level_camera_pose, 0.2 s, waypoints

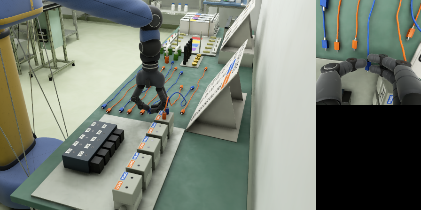R -17 577 977, 1 100 0, 98 -1 -21, 3, tips 0 -15 159, 15 8 161, -15 13 160. Camera 622, 1 49 87, 100 -2 0
R496644494501600500598499479003t500500500i500500500m500500500

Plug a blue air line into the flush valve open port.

R496634492503600501597497477000t500515491i500487492m500487493
